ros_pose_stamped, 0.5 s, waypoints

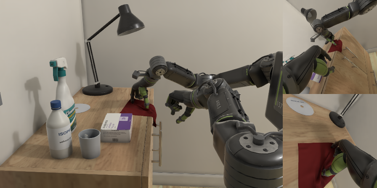R 563 -346 13, 1 0 -100, 67 -74 0, 62, tips 15 -5 124, 15 100 125, 6 44 74, -10 40 66, -21 39 59. L 416 -91 71, 34 -29 -89, -42 80 -42, 12, tips 15 -28 124, 15 -66 125, 6 -43 74, -10 -41 66, -21 -39 60. Camera 484 678 405, 6 -95 -32, -100 -7 0
right_pose: {position: {x: 0.5628, y: -0.3459, z: 0.0128}, orientation: {x: 0.933, y: 0.360, z: 0.004, w: 0.000}}
right_gripper: {position: 0.0618}
right_thumb: {thumb_x: 0.0153, thumb_y: -0.0050, thumb_z: 0.1236}
right_index: {index_x: 0.0150, index_y: 0.0999, index_z: 0.1245}
right_middle: {middle_x: 0.0062, middle_y: 0.0437, middle_z: 0.0741}
right_ring: {ring_x: -0.0097, ring_y: 0.0404, ring_z: 0.0657}
right_little: {little_x: -0.0215, little_y: 0.0394, little_z: 0.0593}
left_pose: {position: {x: 0.4158, y: -0.0907, z: 0.0708}, orientation: {x: -0.250, y: 0.941, z: -0.188, w: 0.131}}
left_gripper: {position: 0.0118}
left_thumb: {thumb_x: 0.0150, thumb_y: -0.0277, thumb_z: 0.1243}
left_index: {index_x: 0.0149, index_y: -0.0657, index_z: 0.1253}
left_middle: {middle_x: 0.0064, middle_y: -0.0432, middle_z: 0.0740}
left_ring: {ring_x: -0.0098, ring_y: -0.0406, ring_z: 0.0658}
left_little: {little_x: -0.0213, little_y: -0.0392, little_z: 0.0596}

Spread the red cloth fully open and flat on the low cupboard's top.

right_pose: {position: {x: 0.5558, y: -0.3533, z: 0.0104}, orientation: {x: 0.957, y: 0.288, z: 0.022, w: -0.007}}
right_gripper: {position: 0.0625}
right_thumb: {thumb_x: 0.0155, thumb_y: -0.0063, thumb_z: 0.1246}
right_index: {index_x: 0.0150, index_y: 0.0988, index_z: 0.1250}
right_middle: {middle_x: 0.0062, middle_y: 0.0437, middle_z: 0.0735}
right_ring: {ring_x: -0.0098, ring_y: 0.0404, ring_z: 0.0654}
right_little: {little_x: -0.0212, little_y: 0.0394, little_z: 0.0588}
left_pose: {position: {x: 0.4157, y: -0.0909, z: 0.0710}, orientation: {x: -0.251, y: 0.941, z: -0.188, w: 0.131}}
left_gripper: {position: 0.0120}
left_thumb: {thumb_x: 0.0151, thumb_y: -0.0278, thumb_z: 0.1243}
left_index: {index_x: 0.0148, index_y: -0.0657, index_z: 0.1253}
left_middle: {middle_x: 0.0063, middle_y: -0.0433, middle_z: 0.0740}
left_ring: {ring_x: -0.0099, ring_y: -0.0406, ring_z: 0.0653}
left_little: {little_x: -0.0207, little_y: -0.0394, little_z: 0.0596}
